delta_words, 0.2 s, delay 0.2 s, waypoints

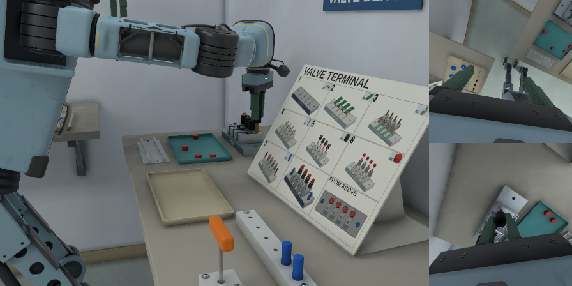R 121 275 1236, -1 100 1, -50 0 -87, 23. L -312 -9 1492, 0 100 0, 44 0 -90, 110. Base. Camera 381, 0 28 96, 100 1 0

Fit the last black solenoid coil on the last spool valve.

R down 16 near 1 tipaway 0 close 9 L right 0 B500500500
